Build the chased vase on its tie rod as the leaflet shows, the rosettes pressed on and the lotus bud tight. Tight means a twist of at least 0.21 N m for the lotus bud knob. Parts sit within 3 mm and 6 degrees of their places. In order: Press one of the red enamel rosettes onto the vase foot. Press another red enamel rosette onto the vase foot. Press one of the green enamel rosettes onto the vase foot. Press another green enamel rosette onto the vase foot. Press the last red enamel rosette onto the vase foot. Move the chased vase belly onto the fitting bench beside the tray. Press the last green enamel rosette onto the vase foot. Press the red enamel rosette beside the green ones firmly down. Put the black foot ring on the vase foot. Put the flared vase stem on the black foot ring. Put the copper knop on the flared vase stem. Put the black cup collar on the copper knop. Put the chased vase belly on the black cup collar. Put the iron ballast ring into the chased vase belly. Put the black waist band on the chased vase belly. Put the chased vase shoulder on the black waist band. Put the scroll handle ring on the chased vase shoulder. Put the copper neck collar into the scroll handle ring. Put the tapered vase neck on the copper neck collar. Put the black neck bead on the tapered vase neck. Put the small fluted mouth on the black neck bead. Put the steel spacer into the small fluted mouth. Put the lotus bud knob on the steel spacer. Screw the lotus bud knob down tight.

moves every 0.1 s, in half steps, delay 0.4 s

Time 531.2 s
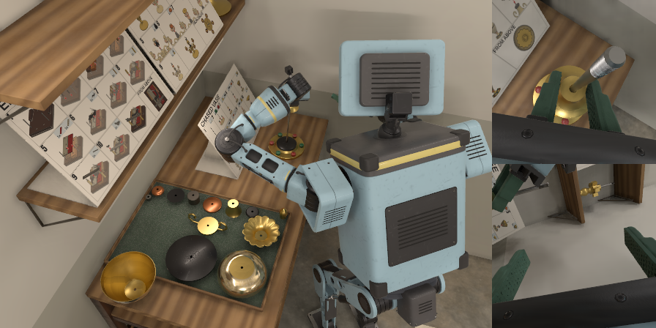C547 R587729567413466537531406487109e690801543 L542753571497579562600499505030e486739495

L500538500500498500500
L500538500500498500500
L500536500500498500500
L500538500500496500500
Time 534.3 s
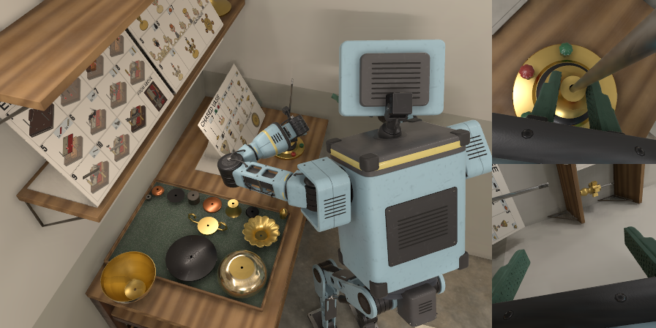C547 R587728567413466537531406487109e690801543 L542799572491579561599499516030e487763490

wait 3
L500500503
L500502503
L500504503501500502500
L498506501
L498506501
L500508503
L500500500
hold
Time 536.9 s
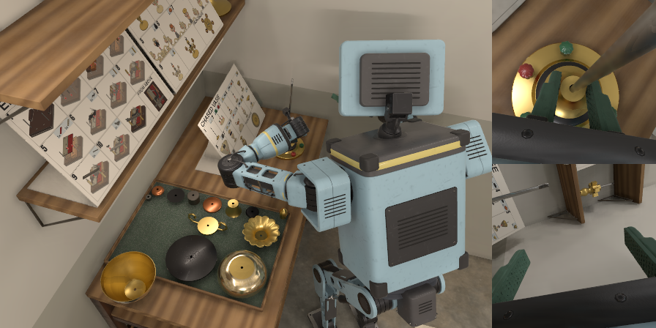C547 R587729567413466537531406487109e690801543 L542800572490579561599500516030e487764490

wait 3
L500500500500500500515
L500500500500500500512
hold
hold
L502498499
L502488493
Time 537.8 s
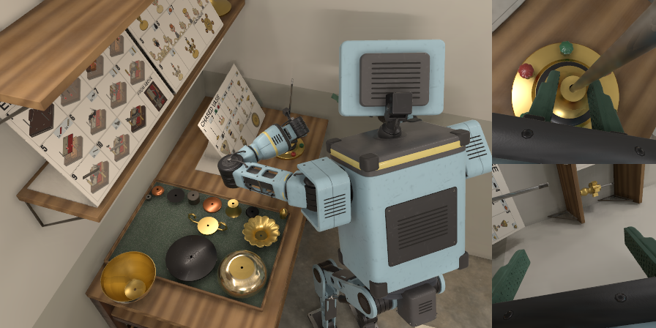C547 R587729567413466537531406487109e690801543 L542800572490578561599500516045e487764490

L504472483
L500452470
L494444460500500500504
L488452450497500500500
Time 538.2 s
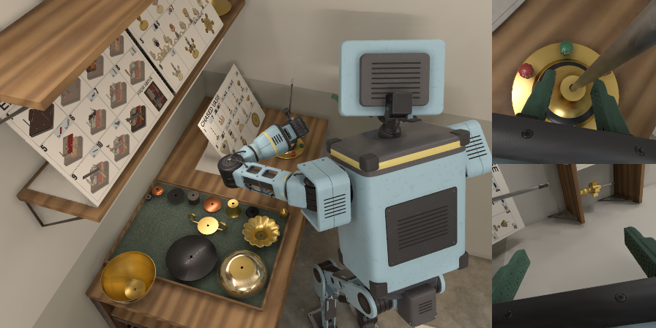C547 R587729567413466537531406487109e690801543 L543799571490578561599500516042e487764490

L483470441493498498500
L467486436490498498500e469476450
L449496433487500498500
L433502433485500498500
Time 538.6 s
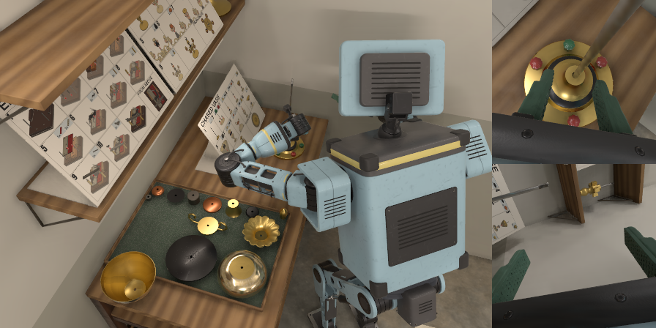C547 R587728567413466536531406487109e690801543 L542789563490579561599500516046e484759487

L423506434485498498503
L415506436487498498500
L410502438487498498504
L412500439487498498500
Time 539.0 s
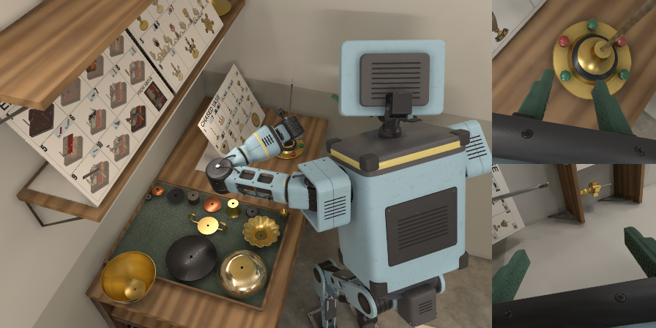C547 R587729567413466536531406487109e690801543 L531787548491584554599500517046e476754472

L414500445487494498500
L415500449493482498500
L414498451498472501503
L408496450501468502500
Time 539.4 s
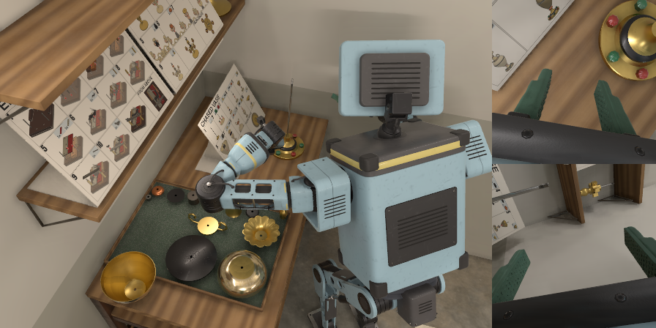C547 R587728567413466536531406487109e690801543 L513787534492589545598499518051e472748447

L407496452501468502500
L405494453501468502500
L404494454501468502503e519478443
L405494458501468502500
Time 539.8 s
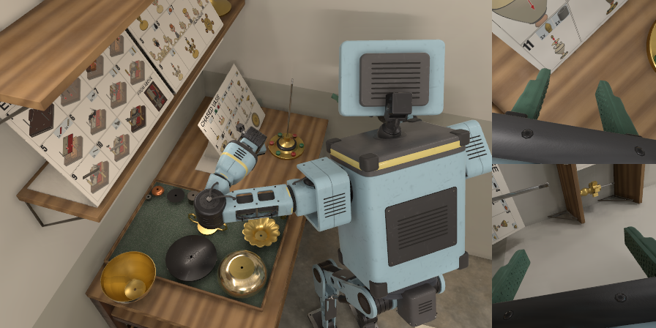C547 R587728567413466536531406487109e690801543 L494787523485590541594500535054e473741429

L407494464501468502500
L413496470501468502500
L417498475501468502500
L425500484503468503500
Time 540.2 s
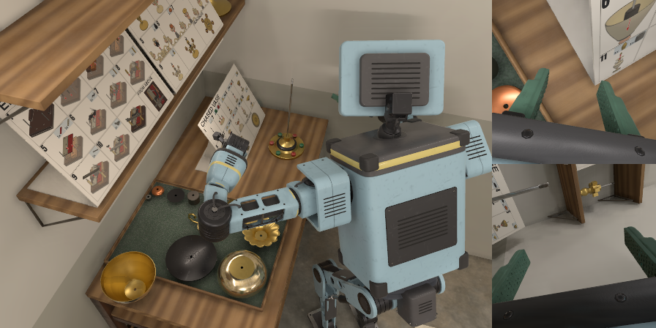C547 R587729567413466537531406487109e690802543 L473786513475589537582500557057e478735416

L431500489502468506505
L437504492501468507500
L441506493502468509500
L444510494504468510500
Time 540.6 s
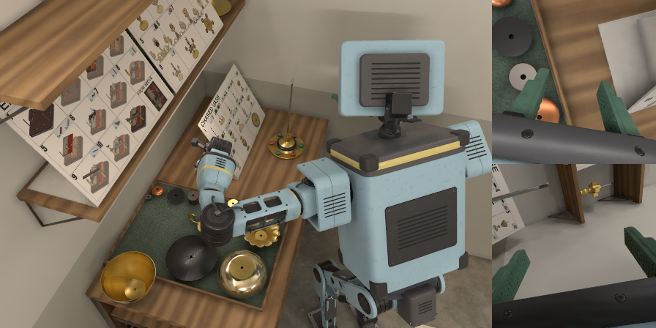C547 R587728567413466537531406487109e690801543 L456785508467589532569499573057e479734413

L447514494505468509500
L451518495504470507500
L452522494502468509500
L452524497504468510503
